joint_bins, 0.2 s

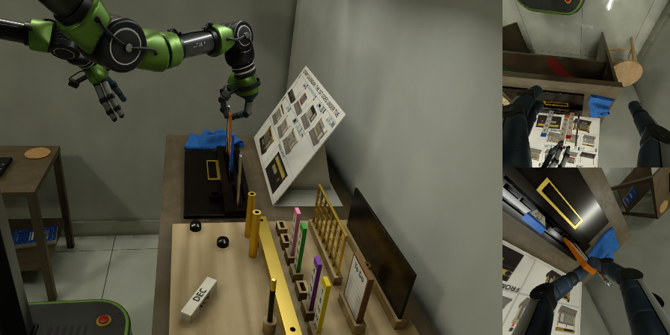R joints -40 38 54 -15 -78 -96, 555 221 968, -17 40 -90, -75 54 38, 13, tips 0 -5 144, 12 10 147, -12 38 147. L joints 5 -55 135 -46 -58 -67, 232 296 959, 48 0 -88, 0 100 -1, 126, tips 0 72 146, 12 -71 147, -12 -71 147. Torso joints 755. Base. Camera 414 -915 1423, 16 86 -48, 99 -14 7

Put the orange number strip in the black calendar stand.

129 131 123 129 128 129 0 128 128 128 128 128 128 128 128 128 127 128 128 128 128 128 254 128 128 128 128 128 128 128 128 128 128 128 128 128
